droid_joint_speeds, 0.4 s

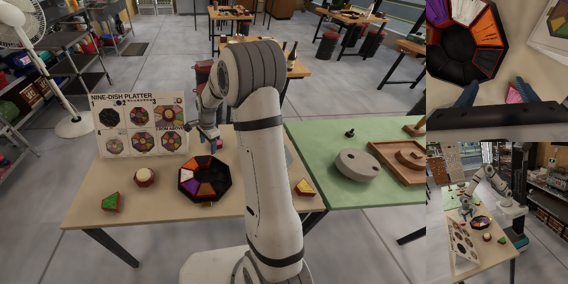R joints -9 30 105 0 45 -108, 577 81 890, 0 0 -100, 89 45 0, 74. Torso joints 452. Base. Camera 4 138 1486, 70 -10 -70, -14 -99 0

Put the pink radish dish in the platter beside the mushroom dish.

[0.08, 0.08, -0.16, 0.01, 0.08, -0.75, 0.33, 0.000, 0.000, 0.000, 0.000]
